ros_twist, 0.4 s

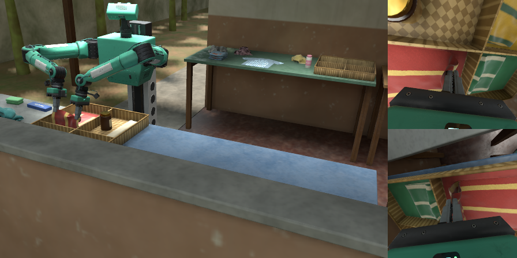R 631 -117 112, 32 6 -95, -95 1 -32, 3. L 626 23 90, 31 -8 -95, 95 -1 31, 2. Base. Camera 2147 1338 903, -84 -34 -41, -39 92 2

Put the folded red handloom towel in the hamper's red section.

right_twist: {linear: {x: -0.094, y: 0.002, z: -0.030}, angular: {x: 0.01, y: 0.29, z: 0.00}}
right_gripper: {position: 0.003}
left_twist: {linear: {x: -0.073, y: 0.001, z: -0.029}, angular: {x: 0.00, y: 0.29, z: 0.01}}
left_gripper: {position: 0.003}
cmd_vel: {linear: {x: 0.000, y: 0.000}, angular: {z: 0.000}}
